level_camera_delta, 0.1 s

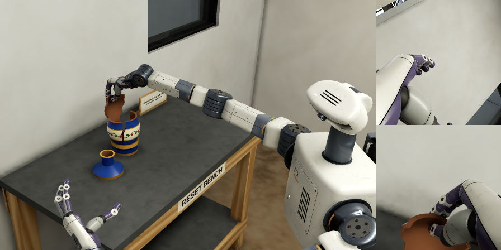R -294 818 1660, -34 93 11, -68 -33 65, 2, tips 15 36 124, 24 51 125, 6 54 125, -10 43 56, -22 42 51. L -206 687 854, 25 -38 89, 91 41 -7, 96, tips 16 22 117, 21 -116 118, 4 -117 119, -13 -117 116, -28 -114 95. Base. Camera 1879, 2 49 87, 100 -4 0

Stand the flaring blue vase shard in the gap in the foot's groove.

R511511487494511500498t503515495i497491496m500495498r500500500l500500500 L500500500t500501500i500501500m500500500r500500500l500500500
